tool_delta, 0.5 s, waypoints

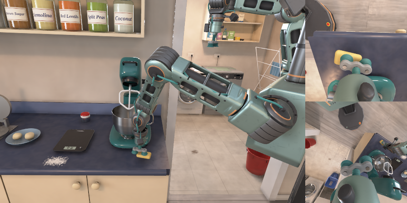R 278 71 889, 0 100 0, -68 0 -73, 40. L -43 578 763, -2 100 0, -98 -2 20, 0. Camera 1530, 1 37 93, 100 -4 0

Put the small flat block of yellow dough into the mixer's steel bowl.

R501499500500500500500 L389469348464507488500
